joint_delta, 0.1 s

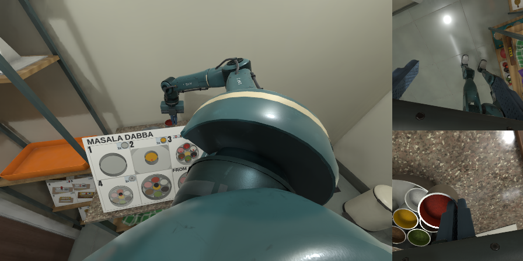R joints 83 80 -103 78 -87 70 -119, 407 -560 960, 1 0 -100, -89 -46 -1, 3. L joints -26 133 34 94 128 -88 26, 439 330 1263, 0 0 -100, 0 -100 0, 110. Torso joints 506. Base. Head -66 43. Camera 63 -76 1439, 30 -67 -68, -91 -41 0

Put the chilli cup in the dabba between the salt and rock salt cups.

R518413475412525496406497 L499499499501499501500500 T501 B500500500 E501500
